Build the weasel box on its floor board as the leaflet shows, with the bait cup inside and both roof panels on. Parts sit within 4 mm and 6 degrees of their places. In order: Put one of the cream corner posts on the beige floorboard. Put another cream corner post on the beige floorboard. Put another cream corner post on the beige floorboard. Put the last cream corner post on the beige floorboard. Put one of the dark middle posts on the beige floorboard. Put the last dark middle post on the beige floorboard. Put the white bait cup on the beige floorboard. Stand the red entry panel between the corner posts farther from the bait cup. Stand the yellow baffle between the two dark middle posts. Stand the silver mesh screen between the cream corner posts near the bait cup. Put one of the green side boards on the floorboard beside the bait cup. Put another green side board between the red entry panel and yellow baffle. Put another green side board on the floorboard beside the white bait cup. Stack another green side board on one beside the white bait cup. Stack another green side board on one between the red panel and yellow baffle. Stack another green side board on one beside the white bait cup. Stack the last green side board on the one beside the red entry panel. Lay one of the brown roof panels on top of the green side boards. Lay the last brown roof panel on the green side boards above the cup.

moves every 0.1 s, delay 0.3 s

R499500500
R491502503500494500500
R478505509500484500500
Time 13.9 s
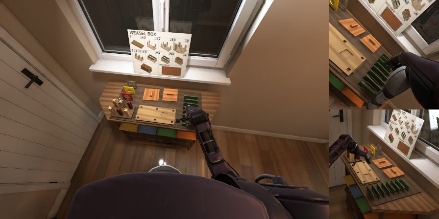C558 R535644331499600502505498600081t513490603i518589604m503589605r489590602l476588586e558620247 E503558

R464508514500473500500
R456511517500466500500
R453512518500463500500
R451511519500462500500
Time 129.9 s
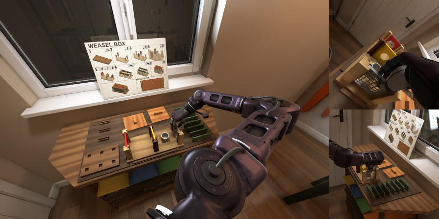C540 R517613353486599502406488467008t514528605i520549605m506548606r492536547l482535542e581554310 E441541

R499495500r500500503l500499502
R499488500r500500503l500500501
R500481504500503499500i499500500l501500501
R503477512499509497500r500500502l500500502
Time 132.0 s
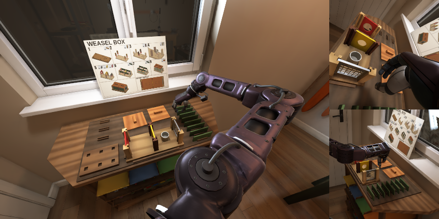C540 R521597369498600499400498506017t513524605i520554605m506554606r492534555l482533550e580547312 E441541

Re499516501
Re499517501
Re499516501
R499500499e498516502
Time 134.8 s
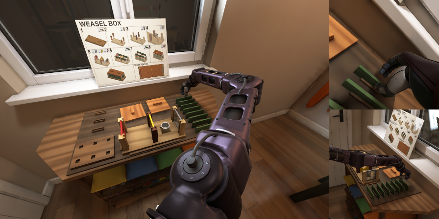C540 R535602413498600500467499594022t513522605i520557605m506557606r492534555l482533550e564544327 E441541

hold
hold
R500507499
R500515499
R499516499
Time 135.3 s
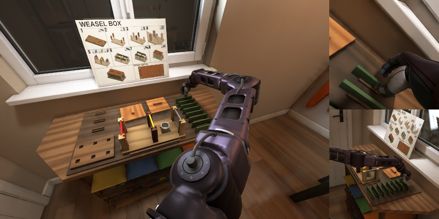C540 R535603413498600501468499595022t513522605i520557605m506557606r492534555l482533550e563544328 E441541

R499512499
R499506499
hold
hold
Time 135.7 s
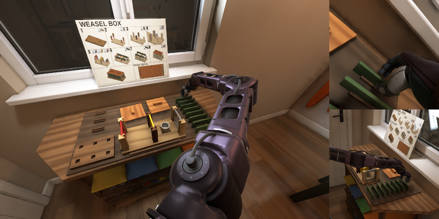C540 R536607413498600501468499595022t513522605i520557605m506557606r492534555l482533550e562545329 E441541

Rt500507500i500495500m500494500
hold
Rt500507500i500495500m500494500
Rt500506500i500495500m500494500
Rt500506500i500495500m500494500
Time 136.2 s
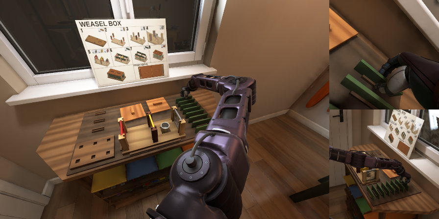C540 R536609413498600501468499595021t513523605i520557605m506557606r492534555l482533550e562546329 E441541

Rt500506500i500495500m500494500
Rt500501499i500494500m499499499
R499500499t500506498i500498499m499496498
R499499499t501512496i499497498m499495497r500500499l500500498
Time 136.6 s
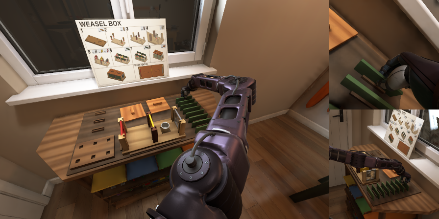C540 R536609414498600501468499595005t513531605i520549606m506548606r492534555l482533550e562546329 E441541

R499489499i499498498m500495498r500500497
R498478497t501511497
R492470488r500500498l501500498
R485468479r500500498
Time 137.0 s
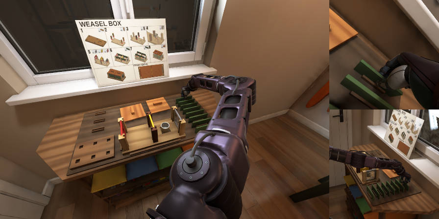C540 R536609413498600501468499595003t512531605i520547606m505547606r492534555l482533550e562546329 E441541

R477470469500501499500
R471474462t500509497i499496499r500501498l500500498
R469479458500501500500
R470482456
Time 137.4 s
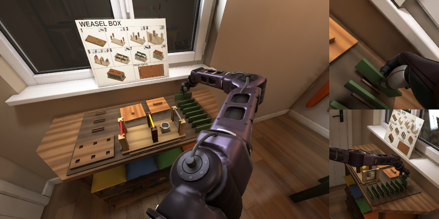C540 R533599410498600501468498595003t513532605i520548605m506547606r492534552l482533547e566541326 E441541

R470483455e509490488
R469482455499501500500
R468481456
R467481456
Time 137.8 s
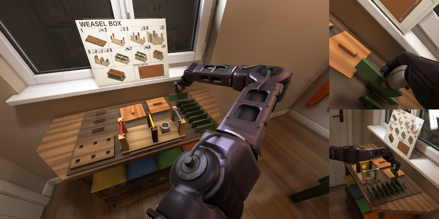C540 R522589394499600502470498595003t513532605i519548606m506547606r492534550l482533545e571533320 E441541

R468481456
R469483457499501500500
R474490464
R480497472e493495505
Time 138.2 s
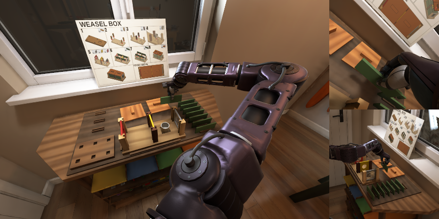C540 R510582377499600502471498596003t513532605i519548606m506547606r492534550l482533545e573530317 E441541

R488503484e495494503
R495505493
R498504499
hold
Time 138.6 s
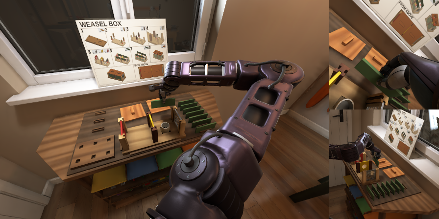C540 R500577362499600502472498596003t513532605i519548606m506547606r492534550l482533545e571529319 E441541

hold
hold
R500500497501496500500
R500501496502493500500
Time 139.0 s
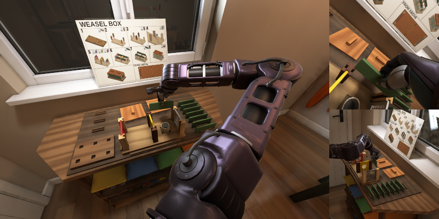C540 R499579361499600501472499596003t513532605i519548606m506547606r492534550l482533545e570529319 E441541

R500502497502494499500
R500502498
hold
hold
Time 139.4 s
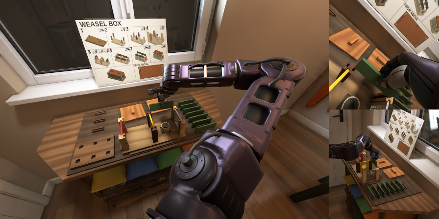C540 R499579360499600502467498594003t513532605i519548606m506547606r492534550l482533545e571528318 E441541

hold
R499500500500499500500
R499501500
R499502500
R499502499
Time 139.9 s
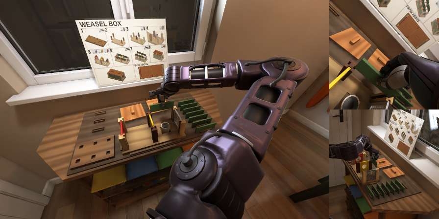C540 R499580360500600503465497594003t513532605i519548606m506547606r492534550l482533545e571528317 E441541

R499503499
R499503499
hold
R499501499
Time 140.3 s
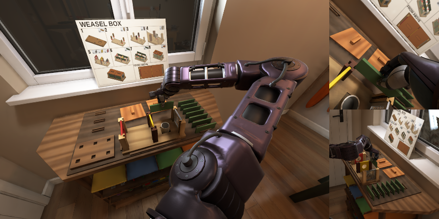C540 R499581360500600503464497593003t513532605i519548606m506547606r492534550l482533545e571528317 E441541

hold
hold
hold
R499509499
R499519499
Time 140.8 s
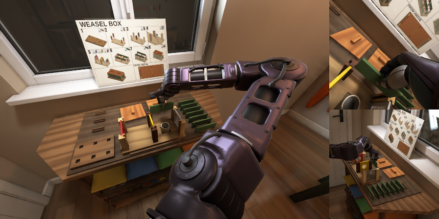C540 R499582360500600503464497593003t513532605i519548606m506547606r492534550l482533545e571528318 E441541

R499528500
R499531500
R499532499
R499531498
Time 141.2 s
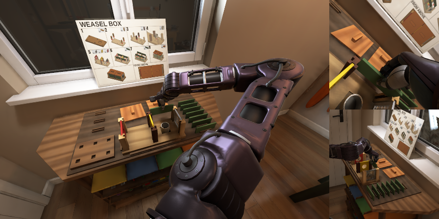C540 R499587360500600503464497593003t513532605i519548606m506547606r492534550l482533545e571529318 E441541

R499527499
R499521499t499507498m499496498l500501500
R499511499t500502500i500499500m500499500
Rt500499500i500501500m500501500l500499500
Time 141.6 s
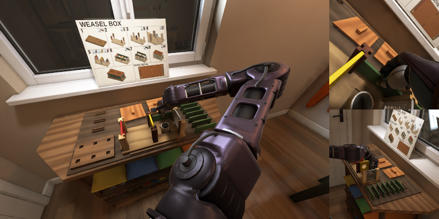C540 R499599360500600503464497593003t513532605i519548606m506547606r492534550l482533545e569532321 E441541

Rt500497500i500504500m500503500l500499500
Rt500495500i500505500m500505500
Rt500492499i500507500m500506499r500500502l500500501
Rt500495499i500502500m500504499r500499504l500500503
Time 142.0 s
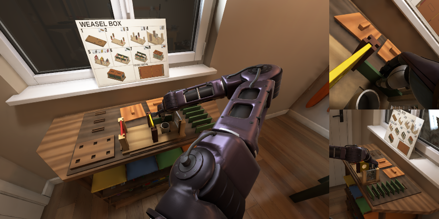C540 R499604360500600503464497593006t512531606i520549606m506549607r492535550l482533545e568534323 E441541

Rt500498499
Rl500500503
R499491500m500499500r500500502
R499478500
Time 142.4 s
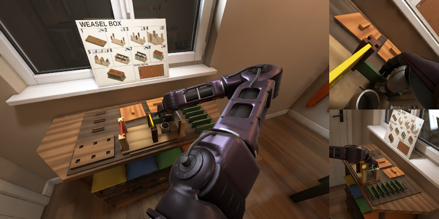C540 R499604360500600503464497593018t512524605i520555606m506554605r492534553l482533547e568534323 E441541

R499463500
R500452499
R500451499
R500458499500499501500e508493489
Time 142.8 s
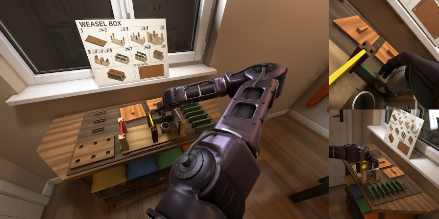C540 R499600360500600503464497593016t512525604i519554606m506554605r492534555l482533550e568533322 E441541

R500472500
R500487500500500500500
hold
hold
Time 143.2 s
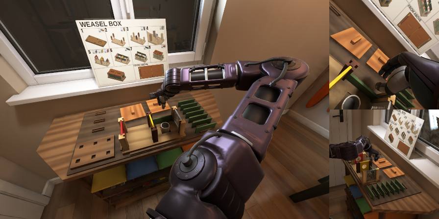C540 R499580360499600503464496593016t512525604i519554606m506553605r492534555l482533550e571528317 E441541

hold
hold
B500500497
B501501489
B501503476
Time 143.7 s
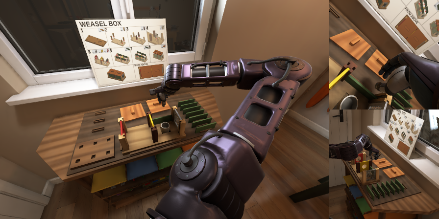C540 R499578360499600503464497593016t512525604i519554606m506553605r492534555l482533550e572527317 E441541

B502505463
B502506452
B503507442
B503508434
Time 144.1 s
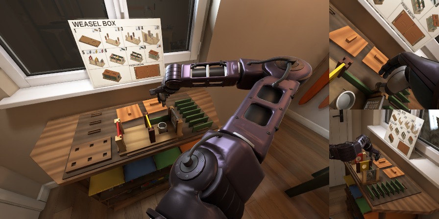C540 R499578360499600503464497593016t512525604i519554606m506553605r492534555l482533550e571527317 E441541

B504508427
B504509423
B505509421
B504509422
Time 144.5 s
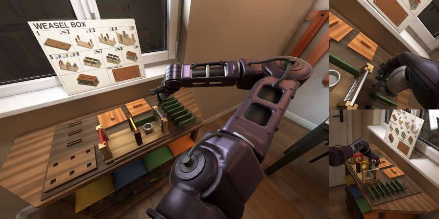C540 R499578360499600503464497593016t512525604i519554606m506553605r492534555l482533550e572527316 E441541

B504509424
B504508429
B504507436
B503506445
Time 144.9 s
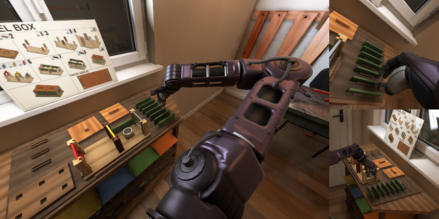C540 R499578360499600503464497593016t512525604i519554606m506553605r492534555l482533550e570527319 E441541

B502506455
B501504467
B501502480
B500501492
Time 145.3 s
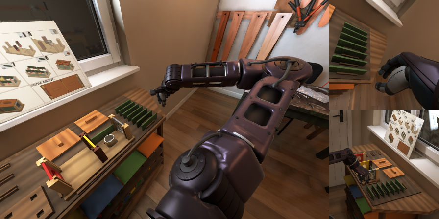C540 R499578360499600503464497593016t512525604i519554606m506553605r492534555l482533550e571527318 E441541

hold
hold
hold
hold
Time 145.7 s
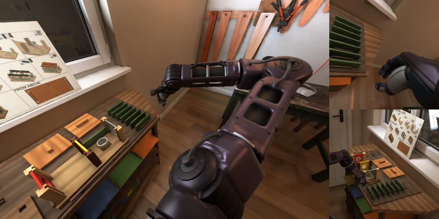C540 R499578360499600503464497593016t512525604i519554606m506553605r492534555l482533550e572527317 E441541

E503500
E520498
E550495
E585491
E614489
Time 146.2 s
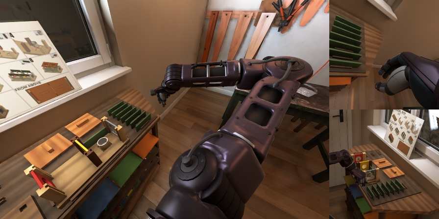C540 R500578360499600503465497593016t512525604i519554606m506553605r492534555l482533550e572527316 E441541

E628487
E624488
E604489
E570493
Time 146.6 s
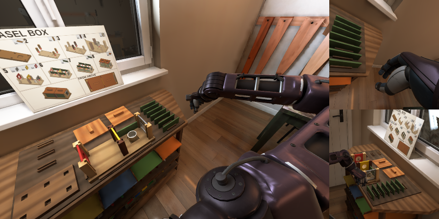C538 R546579352500600503499497600016t512525604i519554606m506553605r492534555l482533550e598528286 E462539

hold
hold
hold
hold
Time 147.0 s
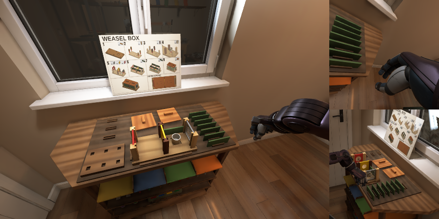C535 R592580323502600503540497592016t512525604i519554606m506553605r492534555l482533550e613529241 E486536

hold
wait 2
Re502508501
Re505518500
Re506524502
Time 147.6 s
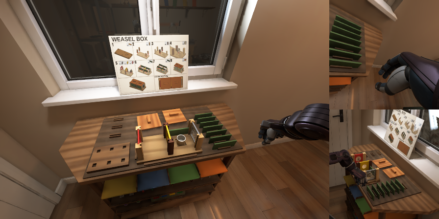C535 R595580320502600503543497590016t512525604i519554606m506553605r492534555l482533550e613529237 E488536

Re506525502
Re505523502
Re504522502
Re503521503
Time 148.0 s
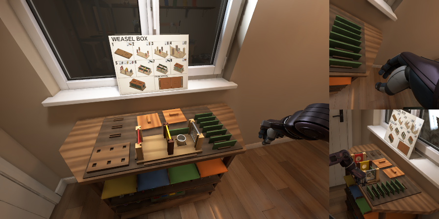C535 R595580320502600503543497590016t512525604i519554606m506553605r492534555l482533550e615535238 E488536

Re502520505
Re502515502
hold
hold
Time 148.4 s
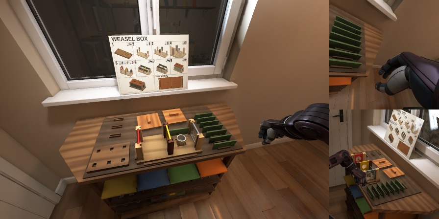C535 R595580320502600503543497590016t512525604i519554606m506553605r492534555l482533550e617544239 E488536

hold
R494504514500497500500t500497500i500503500m500503500
R488508530500493500500e499497528
R483512545500489500500t500498500e497499541
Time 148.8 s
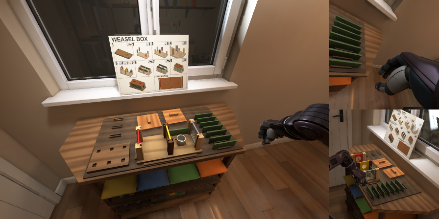C535 R595580320502600503543497590016t512525604i519554606m506553605r492534555l482533550e617548240 E488536

R481514550500488500500
R480515551500487500500
R480515551500487501500
R479515552500487501500
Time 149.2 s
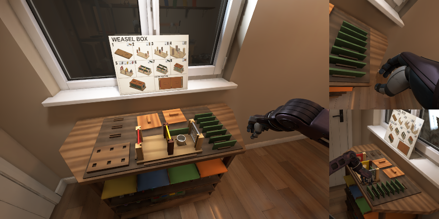C535 R591584332501600503533497594022t512522604i519557606m506556605r492534555l482533550e617547249 E488536

R478514553501487500500
R478514553501487500500
R479513553501487500500
R479513553501487500500e471511544
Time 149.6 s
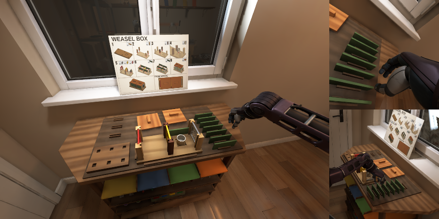C535 R583590353499600501516499599022t512522604i520557606m506556605r492534555l482533550e612553269 E488536

R480513552501487500500
R479514552501487500500
R480515551501487500500
R483516543501490500500
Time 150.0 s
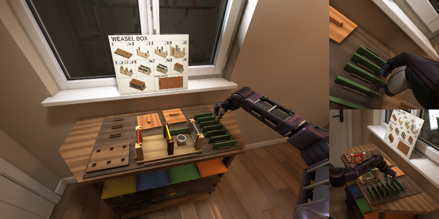C535 R574595374499600501498499600022t512522604i520557606m506556605r492534555l482533550e602559287 E488536

R488515532501494499500
R494510518
hold
R500499500
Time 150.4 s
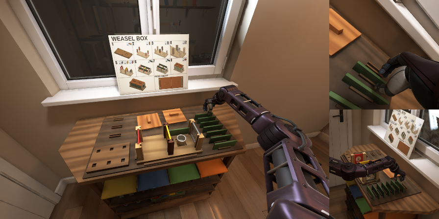C535 R568601392498600500483500599022t512522604i520557606m506556605r492534555l482533550e585562303 E488536

hold
hold
hold
hold
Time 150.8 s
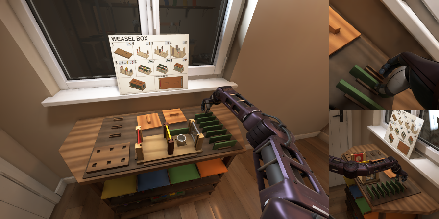C535 R566604396499600501481499598022t512522604i519557606m506556605r492534555l482533550e579563307 E488536

R500498497
hold
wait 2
R498502498
R497505497501500501500
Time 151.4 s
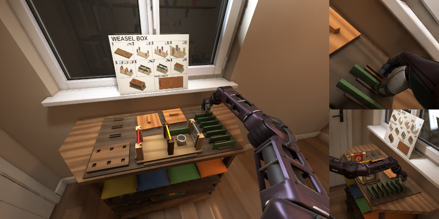C535 R567604396499600501481499598022t512522604i519557606m506556605r492534555l482533550e580563307 E488536

R497509497
R498512497
R499512498
R499511498
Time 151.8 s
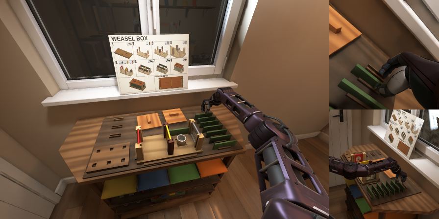C535 R566605396498600501481498598022t512522604i519557606m506556605r492534555l482533550e581563306 E488536

hold
hold
hold
Rt500506500i500494500m500495500
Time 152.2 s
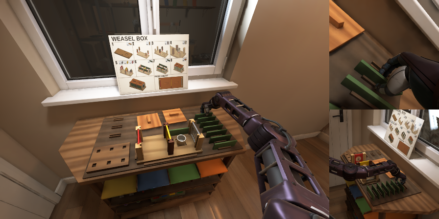C535 R566610395498600502481498598022t512522604i519557606m506556605r492534555l482533550e581566305 E488536

R500500499
Rt500505500i500493500m500494500
Rt500505500i500493500m500494500
Rt500504500i500493500m500494500
Rt500505500i500493499m500494500
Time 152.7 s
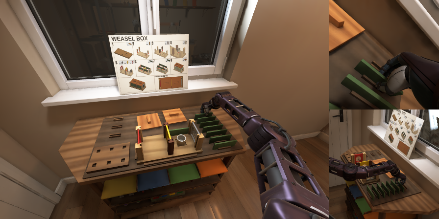C535 R566611395498600502481498598012t512527605i520552606m506552605r492534555l482533550e581566305 E488536

Rt500500499i500498499m500494500
Rt501506498i499496498m499498498r500500499
Rt501509497r500500498l501501498
Rr500500497
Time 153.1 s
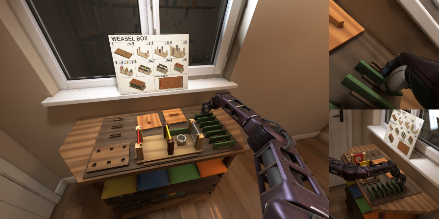C535 R566611395498600502481498598004t512529605i520546606m506546606r492534555l482533550e581566305 E488536

Rt501508498m500498499
Rt501507498i499496499r500500498l500500498
R499493498
R499483498i499495498r500500498l500500498
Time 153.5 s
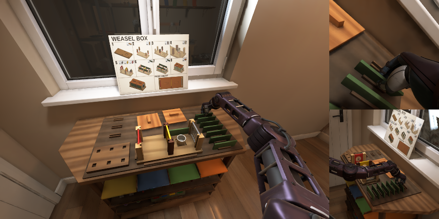C535 R566611395498600502481498598003t512530604i520546606m505546605r492534553l482534548e581566305 E488536

R498471498
R497461496
R492456491e509479496
R484453484i499496499r499501499
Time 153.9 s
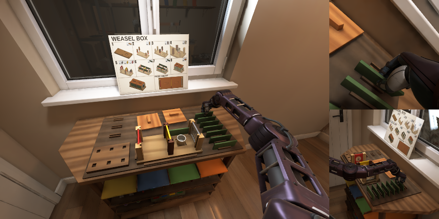C535 R566607395498600502481498598003t513530604i520546606m505547605r492534551l482534546e581565305 E488536

R476457476
R469463471
R465473468
R462480465499500500500e509488494
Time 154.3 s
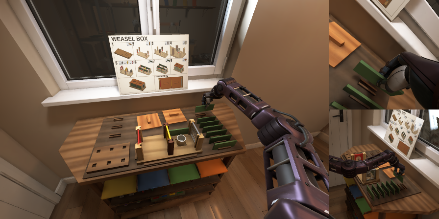C535 R562590391498600502481498598003t512530604i520546606m505547605r492534550l482534545e584558304 E488536

R460487464
R460491462499501500500
R460495461
R459497459
